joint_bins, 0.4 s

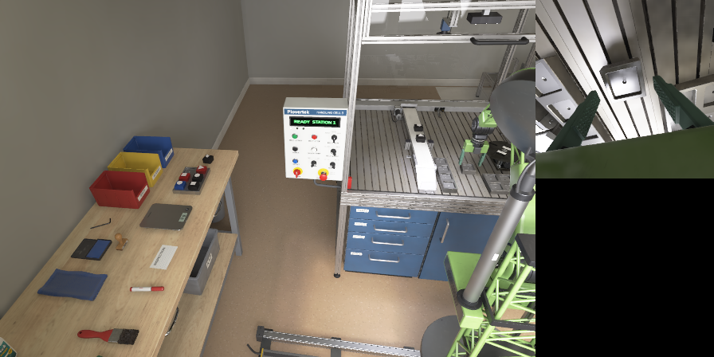R joints 1 39 106 0 35 2, 832 -17 55, 0 0 -100, -5 -100 0, 90. Torso joints 558. Base. Camera -962 742 1296, 77 18 -62, 18 -98 -6

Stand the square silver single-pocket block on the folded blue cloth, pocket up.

128 131 129 128 123 128 221 128 128 128 128
